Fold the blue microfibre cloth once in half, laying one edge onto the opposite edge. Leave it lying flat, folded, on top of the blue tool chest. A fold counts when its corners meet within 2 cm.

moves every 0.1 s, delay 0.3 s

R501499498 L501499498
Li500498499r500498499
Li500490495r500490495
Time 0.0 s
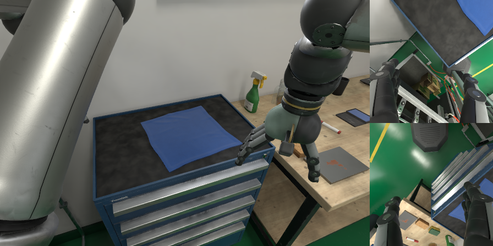C538 R548581326500600499410500543126t500425645i523574647m500574647r477574647e594504269 L413577372500600499590499457126t500576645i523426647m500426647r477426647e470501326

Li500486493r500486493
Li500480489r500480489
Li500485491r500485491
Li500487491r500487491
Li500492493r500492493
Li500494495r500494495
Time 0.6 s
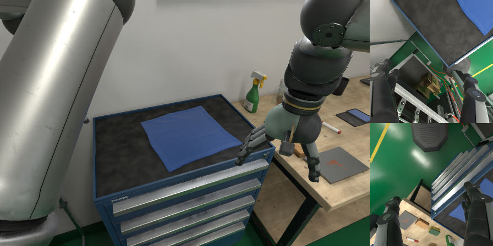C538 R548581326500600499410501543126t500425645i523574647m500574647r477574647e594504269 L413577372500600499590499457126t500576645i523412640m500426647r477412640e470501326

hold
Ri500503499r500503499
Ri500511495r500511495
Ri500517491r500517491
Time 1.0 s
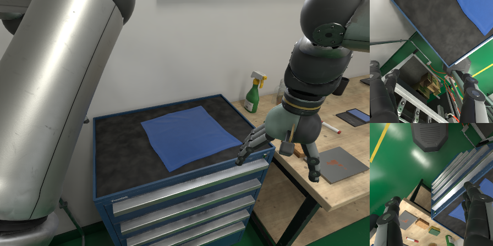C538 R548581326500600499410501543126t500425645i523574647m500574647r477574647e594504269 L413577372500600499590499457126t500576645i523397629m500426647r477397629e470501326

Ri500519489r500519489
Ri500516489r500516489
Ri500512491r500512491
Ri500508493r500508493
Ri500505496r500505496
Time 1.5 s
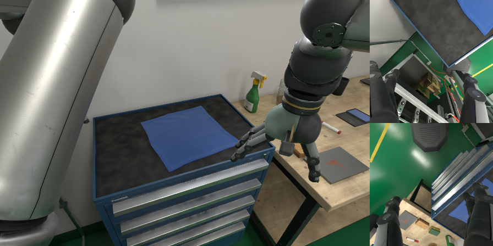C538 R548581326500600499410501543126t500425645i523592637m500574647r477592637e594504269 L413577372500600499590499457126t500576645i523397629m500426647r477397629e470501326

hold
R496501501501498500500t500504500m500496500e496498502 L503500502501498500500t500496500m500504500e500499498
R490503505503496500500t500507500m500493500e490494502 L509502509501496500500t500493500m500508500e500494496
R484505510504494500500t500510500m500491500e485492502 L514504515502494500500t500490500m500510500e499491493
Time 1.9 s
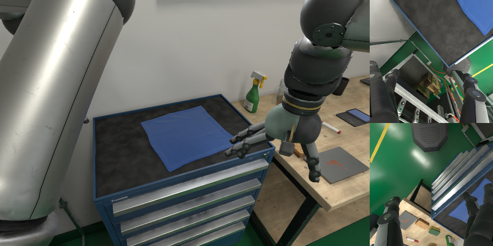C538 R548581326500600499410501543126t500424645i523602629m500574647r477602629e594504269 L413577372500600499590499457126t500576645i523397629m500426647r477397629e470501326

R479506513505492501500t500511500m500490500e483496506 L518506520503492500500t500490500m500510500e499490492
R477507515505490501500t500509500m500490500 L521508523503490501500t500491500m500510500e498491493
R478508515506490500500t500508499m500489499 L521508524503490501500t500492500m500510500e500497497
R478509516506490500500t500506499m500489499 L521509524504490500500t500494500m500511500
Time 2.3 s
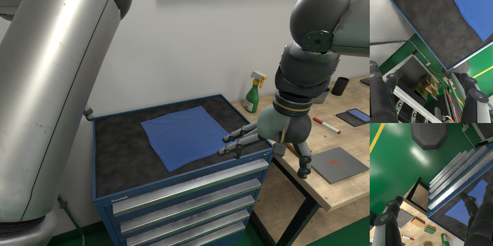C538 R543583330500600503407499537114t500433645i523603629m500565647r477603629e588501270 L417579377500600501593500464114t500567645i523397629m500436647r477397629e470497323

R477509516506490501500t500506500m500489500 L521509523504490500500t500494499m500511500
R477510514506490501500t500507500m500490500 L520510522503490501500t500493499m500511500
R478511514506490501500t500508500m500489500 L520511522503490501500t500493499m500511500
R478512514506490501500t500509500m500489500 L520512522504490500500t500492500m500512500
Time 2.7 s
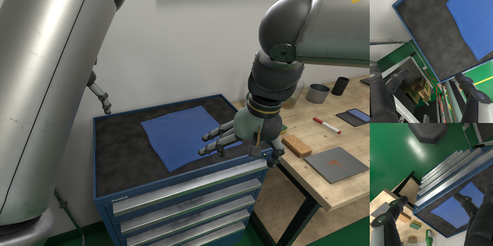C538 R532587338499599511402496522091t500442645i523603629m500551646r477603629e582503275 L426584389499600506598502479092t500558646i523397629m500448647r477397629e470497323

R478513514506490500500t500509500m500488500 L520513521504490500500t500491500m500512500
R479513514507490500500t500509500m500488500 L519513521503490500500t500491500m500512500
R479513514507490501500t500509500m500488500e488508509 L519514521503490500500t500491500m500511500
R479514513506490501500t500508500m500495500 L519514521504490500500t500491500m500505500
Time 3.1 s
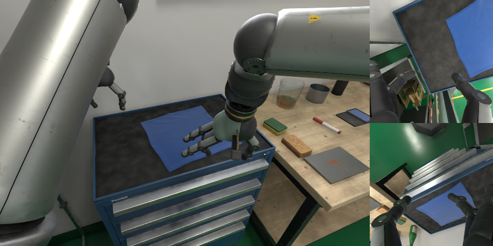C538 R522592345496598519400494506070t500450645i523603629m500539646r477603629e576507279 L435589399497600509600504495071t500550645i523397629m500462647r477397629e473502326

R480514513506490501500t500509500m500495500 L519515520504490501500t500491500m500504500
R480515513506490501500t500510499 L519516520504490501500t500490500
R480516513506490500500t500511499m500498500 L519516520503490500500t500489500
R481516513506491500500t500504499i500499501m500494499r500499501 L517516520503491500500t500496499m500507498
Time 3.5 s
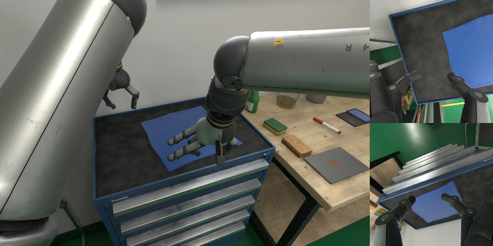C538 R514598352492596526400494492051t500458645i523603629m500527646r477603629e572509282 L442595408495599512600504509052t500542645i523397629m500473647r477397629e473506328

R480516513506491501500t500514497i500495504m500478493r500495504 L516517519503491500500t500486496i500503502m500523492r500503502
R481518512505491501500t500502500i500499500m500501500r500499500 L517519518503491500500t500498500i500501500m500499500r500501500
R484519511505491500500t500503501i500501499r500501499 L517520517503492500500t500499500i500499499m500496501r500499499e499528513
R485520510504493500500 L516521516503494500500t500500501m500488503e499531513
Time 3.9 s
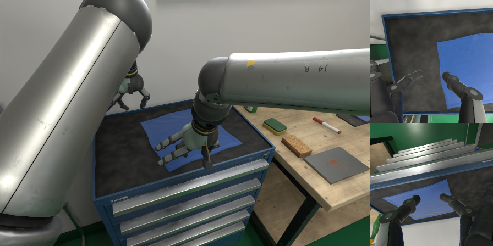C538 R503607359487593533403495475035t500469644i523602629m500522646r477602629e565517287 L451604419492598516597504525036t500531645i523397629m500478646r477397629e474515333

R487519509 L512520513t500499501e495530513
R489516507 L509517510
R490513504 L507514507
R495508502 L505508504
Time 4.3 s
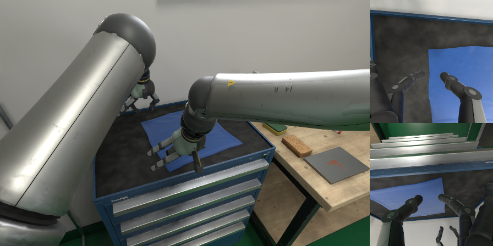C538 R496615365483592536407497464033t500473645i523602629m500524646r477602629e559523291 L458614427490598518593503536032t500527644i523397629m500477646r477397629e473526338

L504502500
R501499498
L501498497
hold
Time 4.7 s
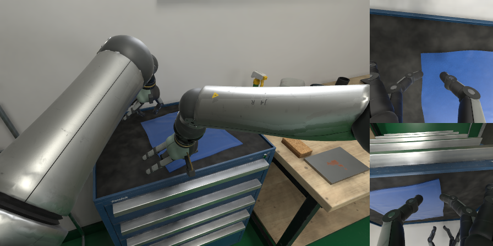C538 R493621367483591537407497464034t500473645i523602629m500525646r477602629e557527292 L461620430490598518593503536034t500527645i523397629m500475646r477397629e472531340

R500499499
hold
L500498496
hold
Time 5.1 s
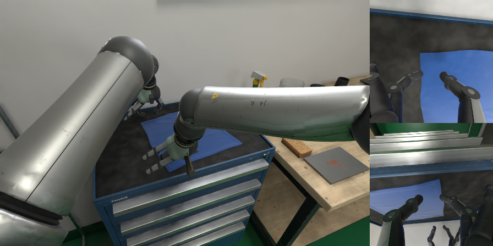C538 R492621367483591537407497464034t500473645i523602629m500525646r477602629e556527292 L460620431490598519593503536034t500527645i523397629m500475646r477397629e471531340

hold
hold
hold
R500500499 L500500498
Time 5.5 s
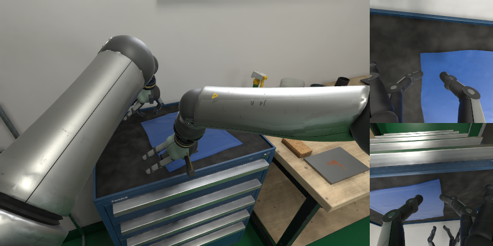C538 R492621367483591537407497464034t500473645i523602629m500525646r477602629e556527292 L460619430490598519593503536034t500527645i523397629m500475646r477397629e472530340

R499504503 L499504499
R498508506 L498508500
R496511508 L497508501
R496513509 L497507501
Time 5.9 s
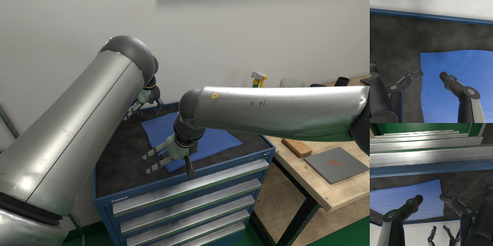C538 R492622368483591537407497464034t500473645i523602629m500525646r477602629e555528292 L460620430490598519593503535034t500527645i523397629m500475646r477397629e472531340

R497513507 L498507500
R498512505 L499507499
R499510503 L500507499
R499508501 L500506499
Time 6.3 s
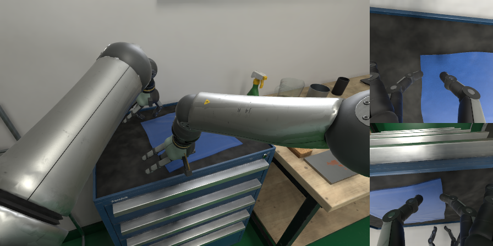C538 R490628372483591537407497464034t500473645i523602629m500525646r477602629e551534294 L459625431490598518593503535034t500527645i523397629m500475646r477397629e470535341

R499505501 L500503498
R500503500
R500501499
R500501499 L501500498
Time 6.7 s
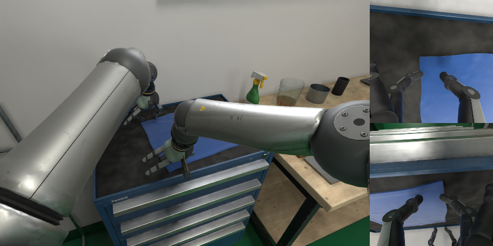C538 R490632374483591537407497464034t500473645i523602629m500525646r477602629e549537294 L459628432490598518593503536034t500527645i523397629m500475646r477397629e469537342

R500501499 L501501498
R500501499 L500501498
R500501499 L500500498
R501502499 L500500498
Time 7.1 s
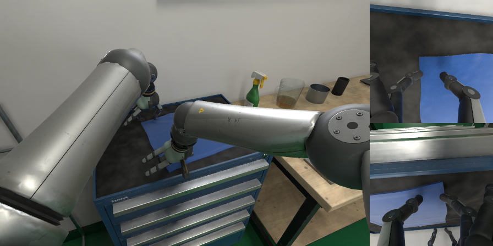C538 R489633375483591537407497464034t500473645i523602629m500525646r477602629e548538295 L459628432490598518593503535034t500527645i523397629m500475646r477397629e469537342

R501502500 L500500498
L500501497
R500500498
hold
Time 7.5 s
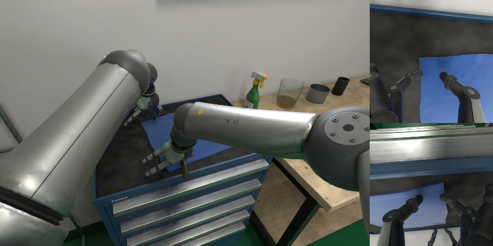C538 R489634375483591537407497464034t500473645i523602629m500525646r477602629e548539295 L459629433490598519593503535034t500527645i523397629m500475646r477397629e469538342

hold
hold
R501500499 L501499498
L501500498
R500501500 L500501498
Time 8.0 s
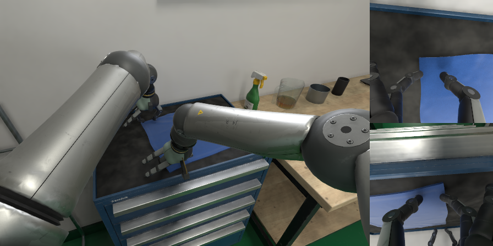C538 R489634375483591537407497464034t500473645i523602629m500525646r477602629e548540295 L458629432490598519593503535034t500527645i523397629m500475646r477397629e469538342

L500501498
L500501498
R500501498
R500502498 L500500498
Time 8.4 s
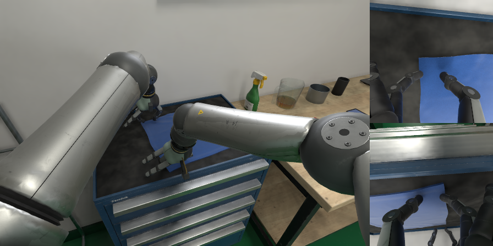C538 R489635376483591537407497464033t500473645i523602629m500525646r477602629e548541295 L458630433490598519593503535034t500527645i523397629m500475646r477397629e468539343

hold
hold
R500501498500500501500
hold
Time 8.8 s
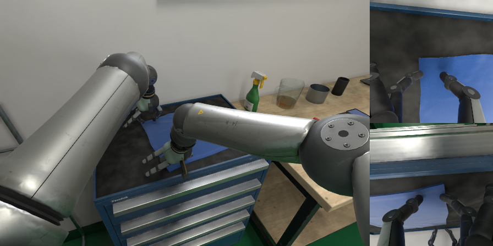C538 R489635376483591537407497464033t500474645i523602629m500525646r477602629e548542295 L458631433490598518593503535034t500527645i523397629m500475646r477397629e468539343

hold
hold
R500502499t500499500 L500500498
L500501498
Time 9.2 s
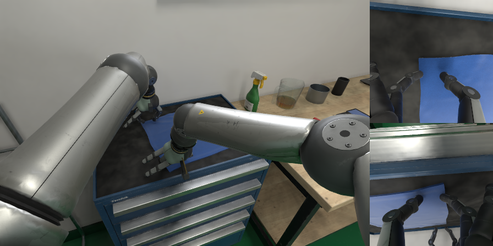C538 R489635376483591537407497464033t500474645i523602629m500525646r477602629e548542295 L458631433490598519593503535034t500527645i523397629m500475646r477397629e468539343

hold
L501500499
R500502498 L501501499
L500501498
Rt500498501
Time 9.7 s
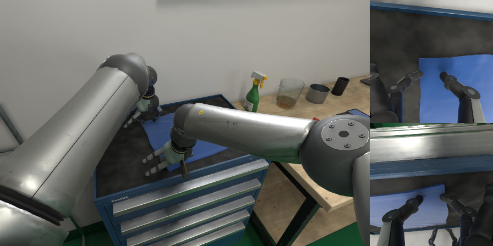C538 R489635376483591537407497464033t500474644i523602629m500525646r477602629e548542295 L458631433490598519593503535034t500527645i523397629m500475646r477397629e468540343

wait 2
Rt500502501m500497501 Lt500496500m500502501
Rt500504500m500496500 Lt500495500m500504501
Rm500495500 Lt500495500
Rt500505500m500495500 Lt500495500m500505500
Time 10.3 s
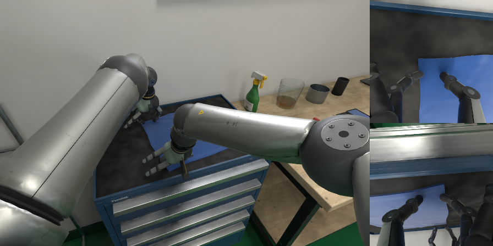C538 R489635376483591538407497464033t500474644i523602629m500525646r477602629e548542295 L458632433490598519593503535034t500526645i523397629m500475646r477397629e468540343

Rm500495500 Lt500495500m500506500
Rt500504500m500495500 Lt500495500m500506500
R499503498t500504500m500495500 Lt500495500m500506500
Rt500504500m500495500 Lt500495500m500506500
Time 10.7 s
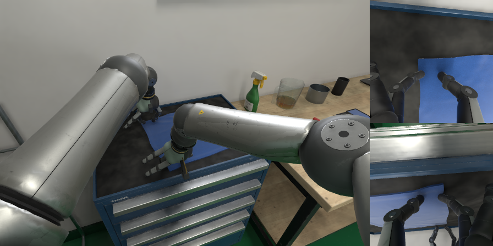C538 R489635376483591538407497464025t500477645i523602629m500520647r477602629e548542295 L458632433490598519593503535023t500521645i523397629m500480647r477397629e468540343

R500502497m500495500 Lt500495500m500506500
Rt500504501m500495500 Lt500495500m500506500
Rm500495500 Lt500495500m500506500
R499503497t500504501m500495500 Lt500495500m500506500
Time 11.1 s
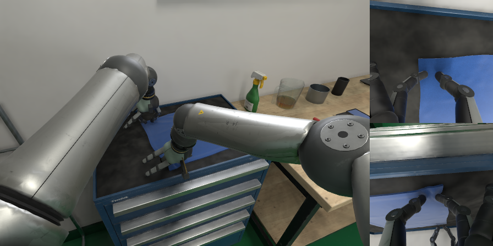C538 R489635376483591538407497464015t500481644i523602629m500514647r477602629e548542295 L458632433490598519593503535010t500515645i523397629m500487647r477397629e468540343

Rt500505500m500494500 L500500498t500495500
R499503497t500505500m500494500 L500501498t500499500m500502499
Rt500505500m500494500 L500502498t500495498i500502502m500509496r500502502
Rt500501500m500494499 Lt500490495i500506505m500517491r500506505
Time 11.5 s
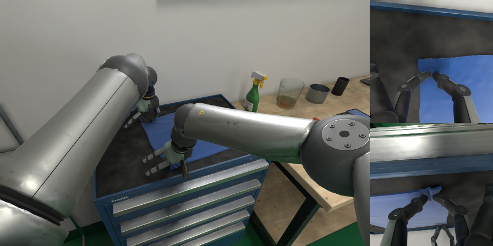C538 R489635376483591538407497464007t500484645i523602629m500509647r477602629e548542295 L458632433490598519593503535000t500510645i523397629m500494647r477397629e467540343

Rt500504498m500494497 L500500499t500489495i500506505m500518491r500506505
Rt500510496i500496504m500484492r500496504 L500501499t500496498i500506505m500507497r500506505
R500503498t500516493i500494505m500477487r500494505 Lt500498499i500506505m500504498r500506505
Rt500518492i500494505m500475485r500494505 L500501498i500506505r500506505
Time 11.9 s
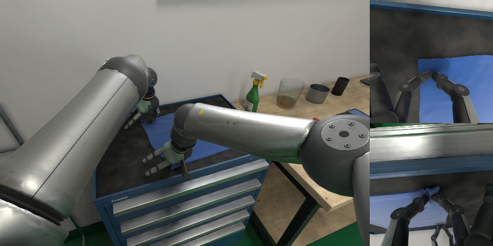C538 R489635376483591538407497464002t500486646i523602629m500506648r477602629e548542295 L458633433490598519593503535000t500508645i523401632m500496646r477401632e467541344

Ri500494505m500475486r500494505 Li500502502r500502502
R500502497i500494505r500494505 L500500498i500499499r500499499
Ri500493505r500493505 L501500498
R500503498 L500501498i500497498r500497498
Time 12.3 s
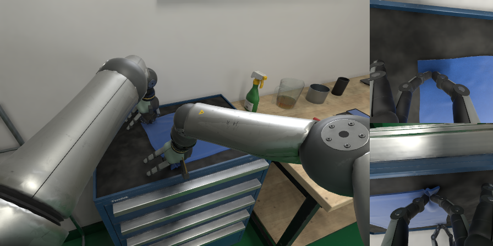C538 R489635376483591538407497464000t500487645i523597634m500505647r477597634e548542295 L458634433490598518593503535000t500509645i523407637m500495647r477407637e467542344

Lt500498499m500504498
Ri500496503r500496503 Lt500492496i500496497m500513494r500496497
Ri500495503r500495503 L501499498t500487493i500499499m500521488r500499499
Ri500497502r500497502 Lt500485492i500502502m500524486r500502502
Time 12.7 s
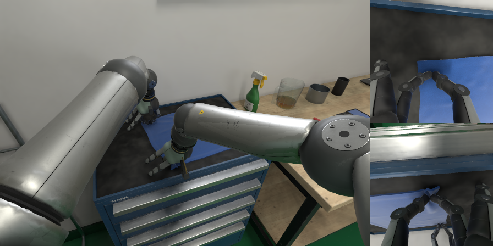C538 R489635376482591538407497464000t500487645i523590639m500504647r477590639e548542295 L458634434490598518593503535000t500509645i523407637m500495647r477407637e467542344

Ri500499500r500499500 Li500504503r500504503
Ri500499500r500499500e502520502 Lt500488494i500501501m500519489r500501501
L501497497t500500498i500496497m500504496r500496497
Ri500497502r500497502 L501496496t500514501i500492493m500486500r500492493
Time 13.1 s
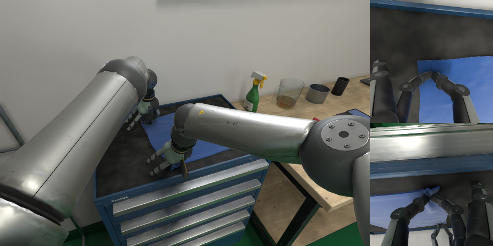C538 R489635376482591538407497464000t500487645i523586642m500504647r477586642e548542295 L458634434490598519593503535000t500508644i523408638m500496646r477408638e467542344

Ri500496502r500496502 Lt500518501i500493494m500479501r500493494e497507501
L500498497
Ri500499500r500499500
Ri500498501r500498500
